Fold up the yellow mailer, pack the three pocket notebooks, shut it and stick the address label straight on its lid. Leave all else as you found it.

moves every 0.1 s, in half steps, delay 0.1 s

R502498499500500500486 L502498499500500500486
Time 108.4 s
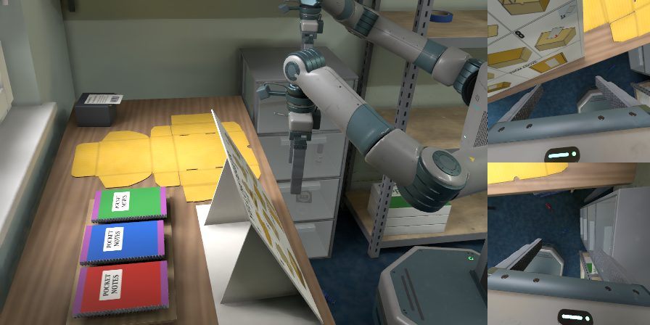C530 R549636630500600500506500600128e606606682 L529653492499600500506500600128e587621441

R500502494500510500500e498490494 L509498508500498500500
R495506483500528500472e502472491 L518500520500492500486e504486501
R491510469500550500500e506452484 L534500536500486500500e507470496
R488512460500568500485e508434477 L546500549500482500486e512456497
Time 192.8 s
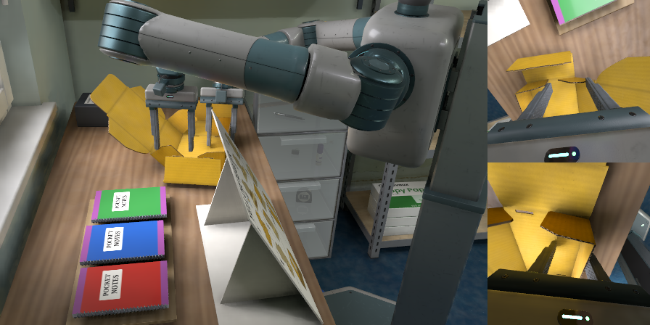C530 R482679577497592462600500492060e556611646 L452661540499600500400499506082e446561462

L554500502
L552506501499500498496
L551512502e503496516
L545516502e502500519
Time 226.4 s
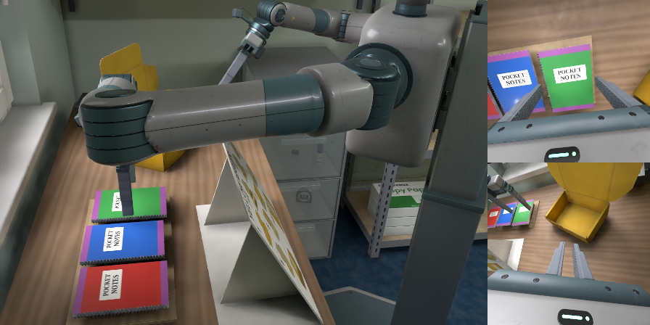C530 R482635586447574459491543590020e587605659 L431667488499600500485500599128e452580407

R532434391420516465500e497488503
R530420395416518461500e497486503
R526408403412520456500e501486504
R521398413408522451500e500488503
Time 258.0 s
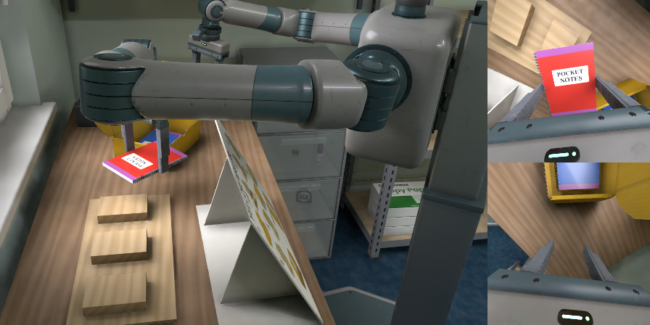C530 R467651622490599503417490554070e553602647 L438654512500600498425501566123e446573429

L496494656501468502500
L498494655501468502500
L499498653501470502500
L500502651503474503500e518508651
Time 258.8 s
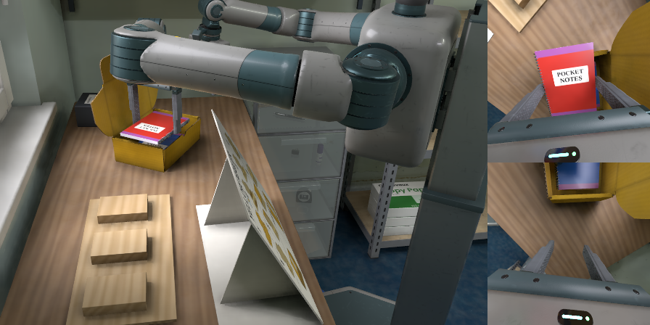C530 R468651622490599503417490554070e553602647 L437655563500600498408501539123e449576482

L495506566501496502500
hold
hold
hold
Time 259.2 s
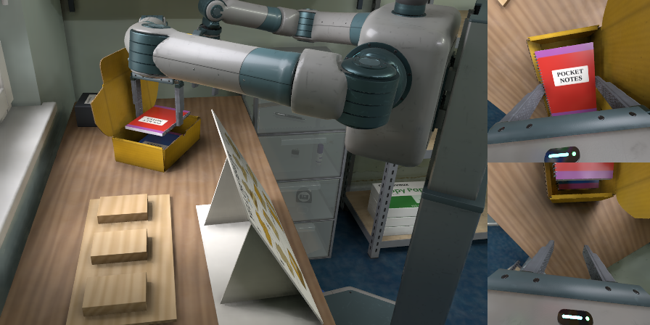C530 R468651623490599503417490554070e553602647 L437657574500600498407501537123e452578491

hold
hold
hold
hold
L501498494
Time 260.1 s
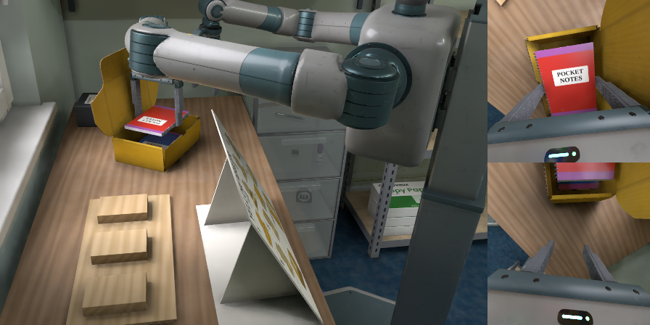C530 R468651623490599503417490554070e553602647 L436657574500600499407500537123e452578491

hold
L499518498
L497538497503500500500
L499556498
L502564499
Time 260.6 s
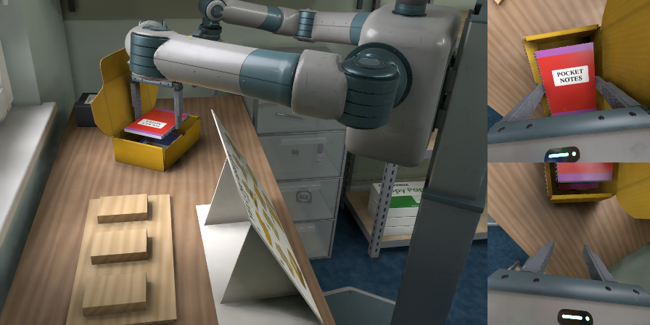C530 R468651623490599503417490554070e553602647 L436660574500600499407500537123e452579491

L503566497
L503564497
L502554496
L499540496500500500515
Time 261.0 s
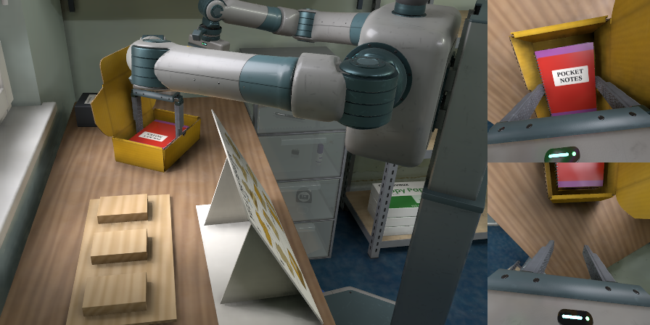C530 R468651623490599503417490554070e553602647 L436671574500600500407500537123e452585491

hold
L500510497
hold
hold
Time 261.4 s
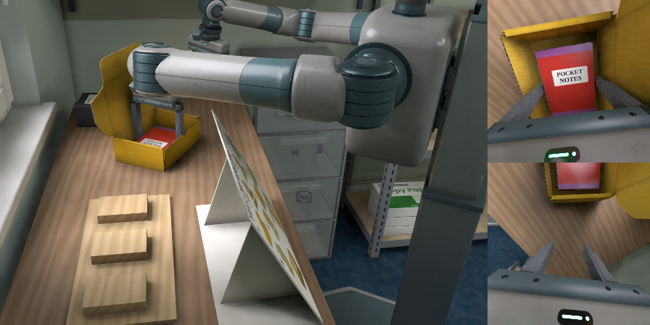C530 R468651623490599503417490554070e553602647 L436675574500600499407500537128e453588492

hold
hold
R490496500496498501505 L502468496
R480494504494496502506 L501436494
R467490507490494503500 L496398485
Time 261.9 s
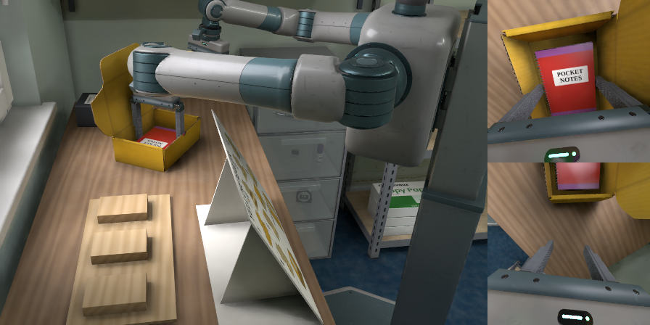C530 R467651623490599502416490554077e553602647 L436673574500600499407500537128e453588492

R458488509487492506503 L491380471503500500495
R452488511484492506500 L483388439
R449488511484490506504 L475410407504500499494
R446490510484490506500 L469436380506500498500e467462375
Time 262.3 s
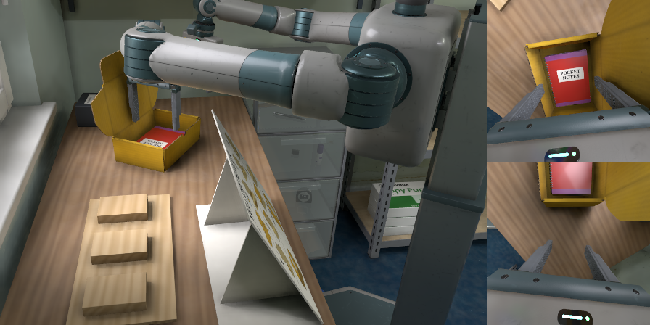C530 R460650625488599494414493551084e550601646 L434656569499600501407499537118e450579486

R449490511484490506504 L466454365507500499497e470472356
R449490511485490507500 L464464356507500499500e476482351
R452488511485490507503 L463468354507500499495e484486352
R451488509484490508500 L458468358507500499500
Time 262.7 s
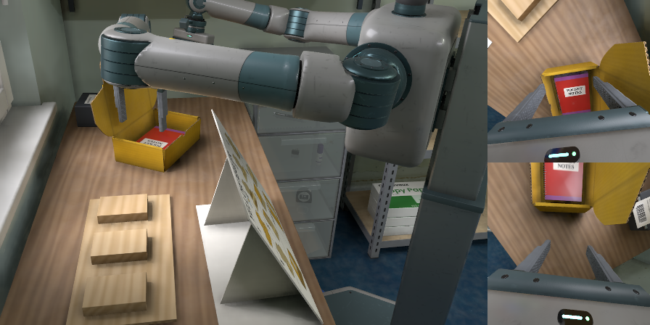C530 R452649627486598485412495547091e546601643 L428649549499600505407497537110e445573464

R450488508484490508504 L452466366507500499495
R448488506484490508500 L426466395509500498500
R447486505484490508504 L399468431509500498496
R447486505484492508500 L376472478507500499500
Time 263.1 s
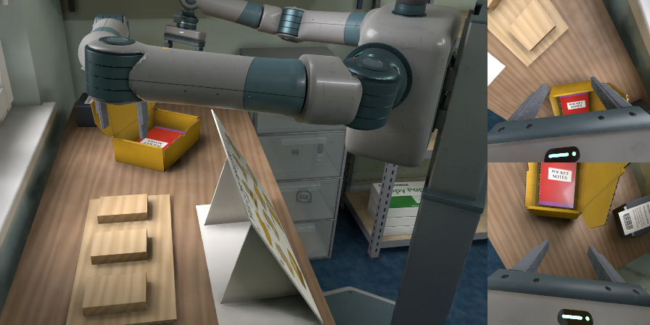C530 R444647628483595475409495542099e540599639 L419644529500600509407496537101e444571442

R450488505485492507500 L368476516507500499500
R455488506488492507500 L388480543506500501500
R466490502489494506500 L415484552
R480492501 L452488542
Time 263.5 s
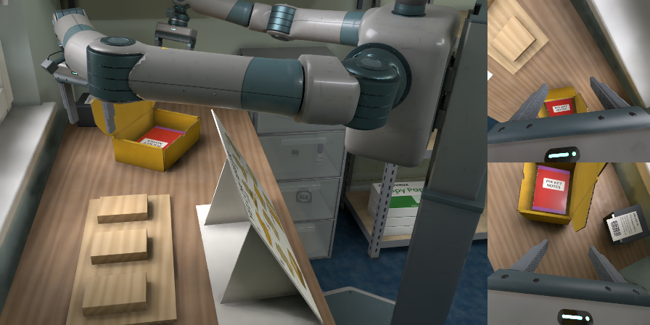C530 R436645629482592466408496538098e532596633 L400641531501599513407496537102e444573447

R492494499497498503505 L478492523503500503503
L493496511
R503496497501500502497 L498498501501498502495
hold
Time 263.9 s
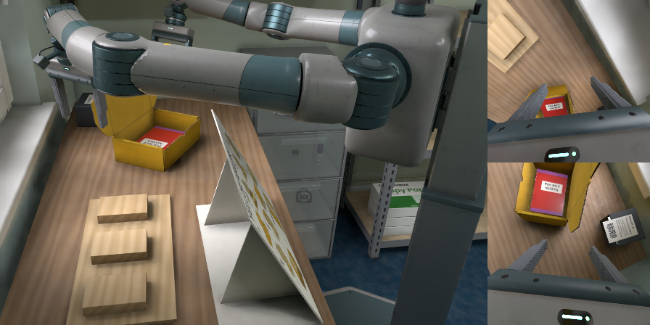C530 R434645629481591463407495537103e528594629 L395640535500599514407495537105e444573455

L501498502
R503498497500500500500 L503498500500500500505
R503498497 L503498500
L504498499500500500514
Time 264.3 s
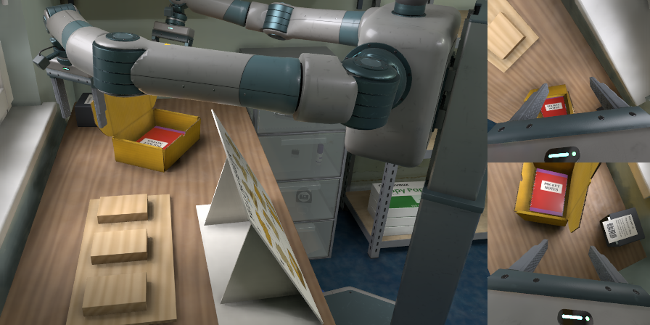C530 R434645629481591464407495537100e529595630 L395640536500599514407495536100e444573455

hold
L503498500500500500496
hold
hold
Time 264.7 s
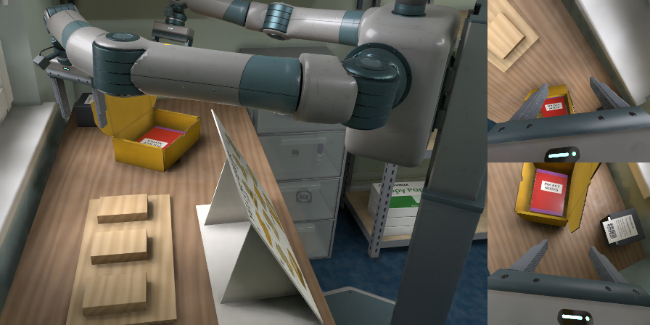C530 R434645629481591464407495537100e529595630 L395640536500599514407495536099e444573455

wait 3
R504498499
hold
R507498499 L503496500
hold
hold
L504498499
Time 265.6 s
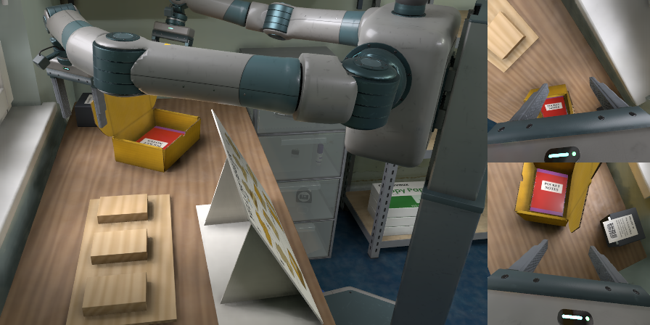C530 R434645629481591464407495537100e529595630 L395640536501599514407495536099e444573455

hold
hold
R498498478500502500496 L511498517500502500496
R491500458500502500484 L519496536500504500484
R483500439 L530498558
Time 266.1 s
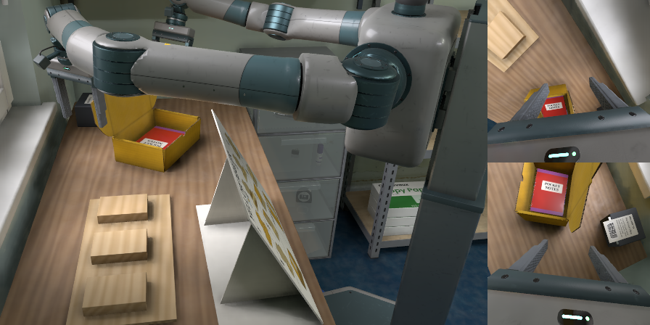C530 R434645629481591464407495537096e529595630 L395640536501599514407495536095e444573455

R477500431498500501472 L535498567500502503472
R483498442 L533498553
R494498458500500500468 L528496531501500502468
R505498475 L525496511500500500500
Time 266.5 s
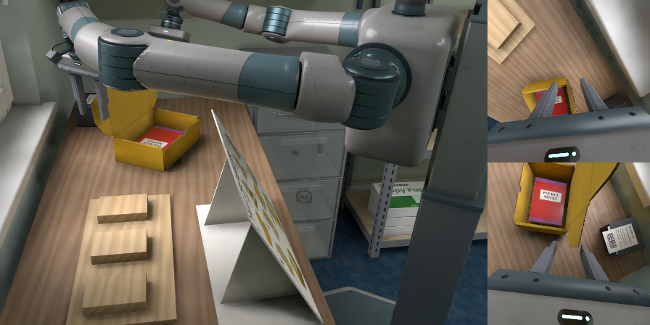C530 R431645620480591464407495538056e527597628 L400640545500599514408495538055e445573462

R510498484500500500473 L521498501500500500473
R511498491 L517498499
R509498492498502501500 L513500497500498500500
R511500491498512501500 L514500499502488499500
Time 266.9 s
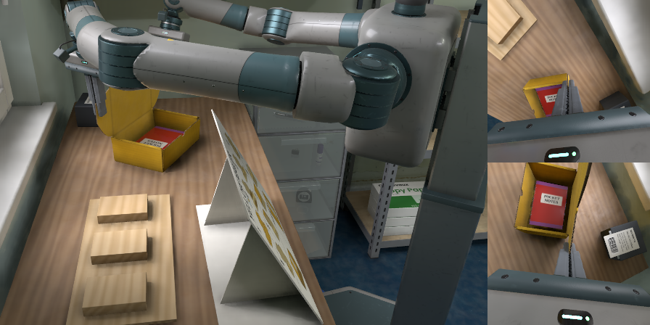C530 R431645617480591464408495538003e528598628 L403640547500599514407495538002e445572462

R514500489498524501500e528516524 L516502497502476499500e501496494
R517500486496542501500 L520502496503460497500
R522500482496554501500 L526502497503446497500
R523500478496564501500 L530502499503436497500
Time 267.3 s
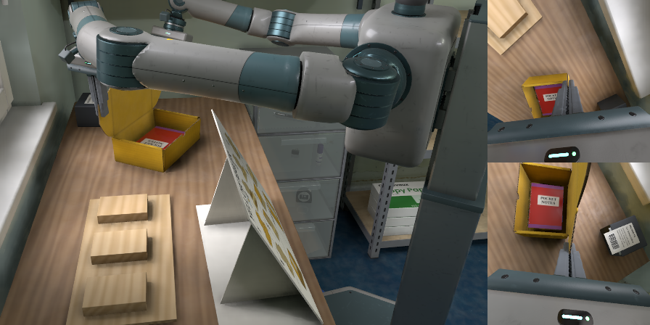C530 R433645616476591466412494548002e533601633 L404640546498599515404494528002e444571459

R524500475496568501500 L531502500503432497500
R522500474496568501500 L531502503505430496500
R520500473496568501500 L531502506505430496500
R517500470494568502500 L530502509504430499500
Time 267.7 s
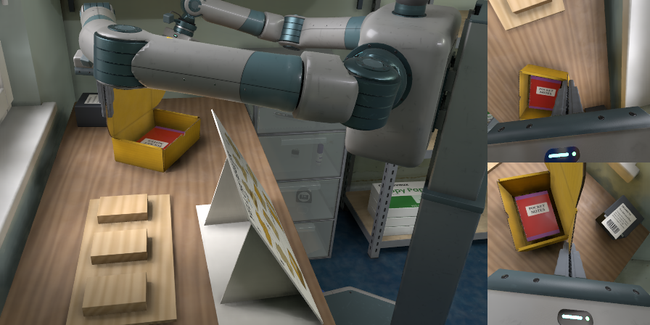C530 R436645614464590476435494576002e542606639 L408640546494599515400495493002e444570455

R514502470495570504500 L530502511506430501500
R513502469495570507500 L531504513507428502500
R510502465496570508500 L531504516507430502500
R508502465496570508500 L531504516508430504500e502488519
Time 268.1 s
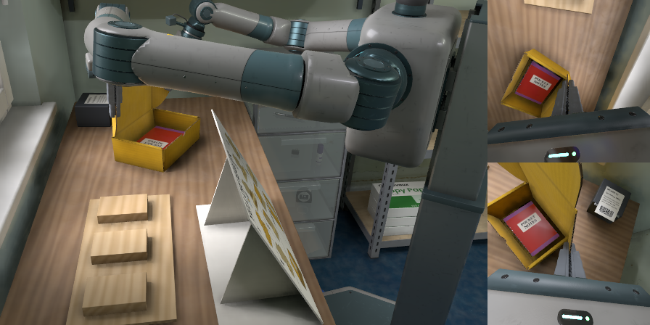C530 R438646610455589489468495594002e546610641 L412640547487598515410495456002e445568454

R508502465496568508500 L530504517510430502500e503486523
R506504466495566509500 L530504517511432504500
R505504468495564512500 L530504517512436505500
R504506471498558517500 L530506514513442510500
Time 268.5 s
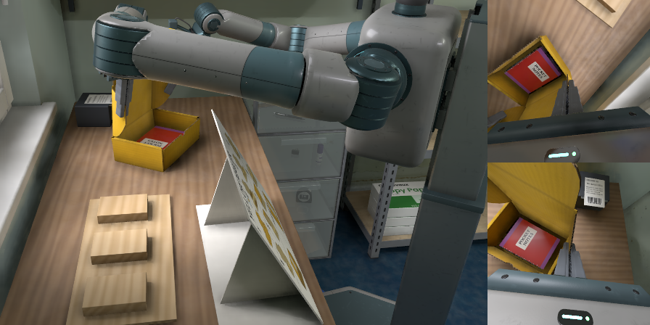C530 R439646605450586506505496600002e545614638 L416641549480597513434496425002e445565456

R506508472499550521500e486534473 L529510510517450514500
R509514480504538530500e506542485 L528516506519462523500
R513518484509526536500 L530520501520474530500
R517524486513514541500 L530526496521486538500
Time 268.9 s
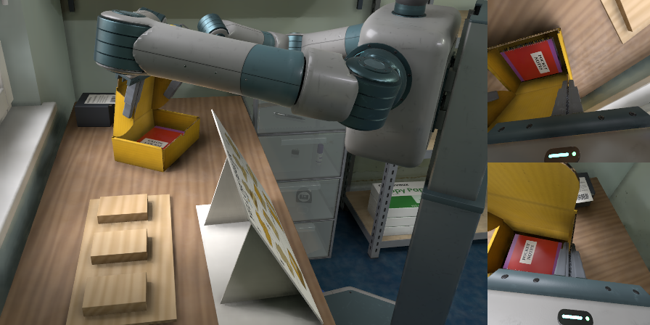C530 R440648600443579522536499593002e544622634 L421643551466593514459499409002e445564457

R520526489516506544500 L529530491520494540500
R518528490518500544500 L528534490519500542500
R518528493519498542500 L525536487516502541500
R515528496520496540500 L524536488515504540500e495548507
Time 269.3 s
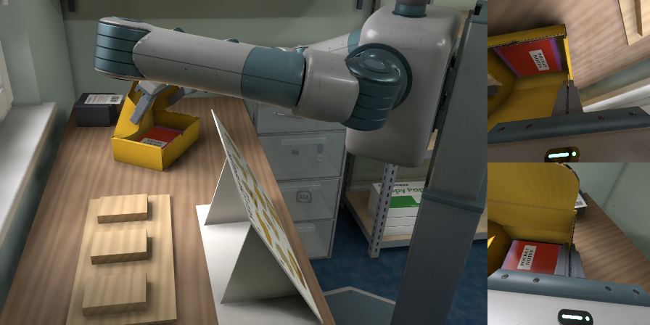C530 R442652599429564530539501592002e551630635 L424647550448583521463500407002e445567456

R512528495521496538500 L520536489515504540500e495550509
R509530495517496530500 L516530492511504532500
R509530495513498523500 L512522495509502524500
R506524495 L509514498506502513500
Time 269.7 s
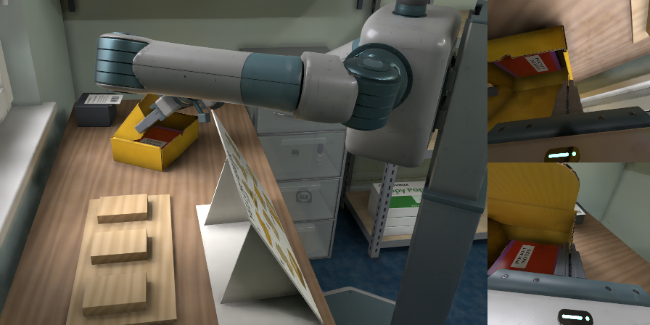C530 R444657599416543533537500593002e561639634 L427652549431567528461499408002e444574457

hold
hold
hold
hold
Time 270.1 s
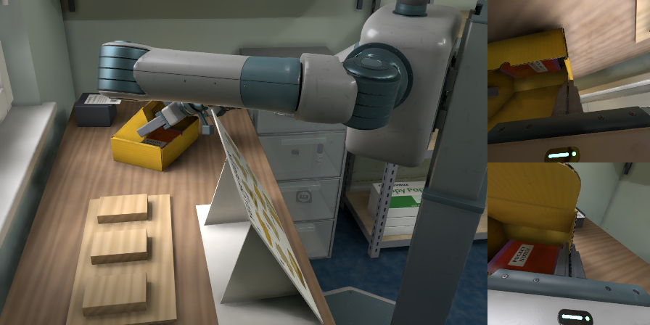C530 R445659598413536534536499593002e564643633 L428654548427561530461498408002e444578459

hold
L502498499500500497518
hold
hold
hold
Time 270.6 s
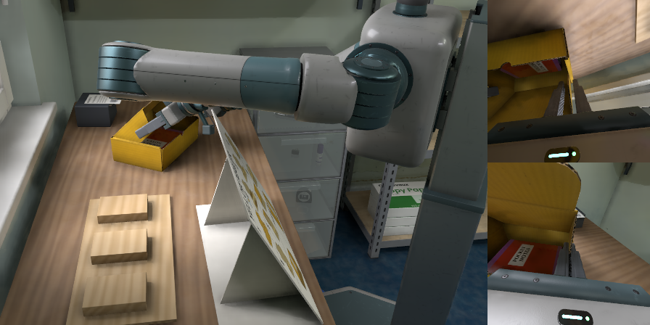C530 R445659598413535534536499593003e564643633 L428654548427561530461499408020e444578459

R502508496499502496500 L512490493499500496500
L533472486498500491500
L548454471493500479495
L554442453488498466500e503430453
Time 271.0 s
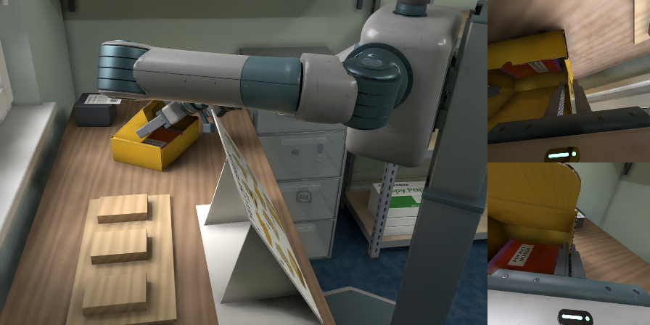C530 R445659598413535535537499593002e564643633 L430652547429564530461499408020e444575457

L542438444478504458493e508412437
L522436451472516456500
R502508499 L504434463464532460504
L491432479462544466500
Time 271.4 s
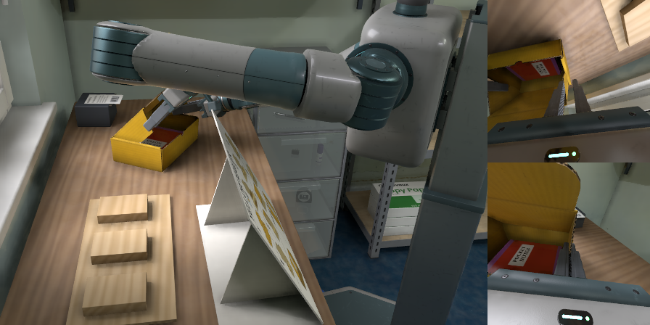C530 R445659598413535534537499593003e564643633 L436644540442577524459498409012e445565450

L485430491463552471500
L479428497463556474500
L480430501462560476505
L483432504464562478500
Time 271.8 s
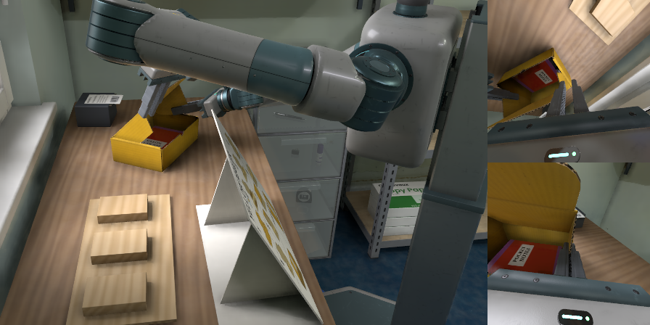C530 R445659598413535534537499593002e564643633 L434634538461590518437488423015e447554443

L485442510467562478506
L486456517472564479500
L487470529476566481508e499500550
L491486536481568480500e497510559
